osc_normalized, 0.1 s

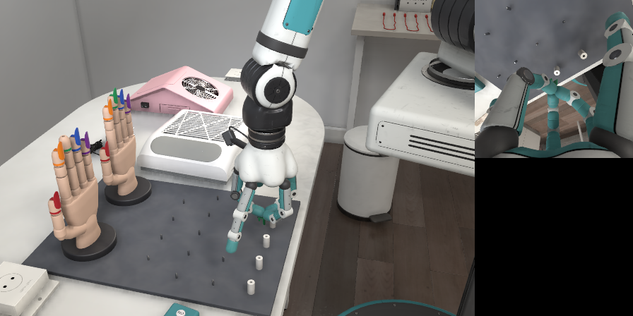R 303 286 80, 0 0 -100, -96 -27 0, 0, tips 0 -7 132, 100 -33 139, 6 6 133, -6 6 132, -100 -32 139. Camera -13 907 598, 44 -74 -50, -86 -51 -1

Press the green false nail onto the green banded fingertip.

[0.087, 0.054, 0.103, 0.001, 0.000, -0.007, 1.00, 0.000, 0.000, 0.000, -0.007, 0.002, 0.004, 0.000, 0.000, 0.000, 0.000, 0.000, 0.000, 0.000, 0.000, 0.000]
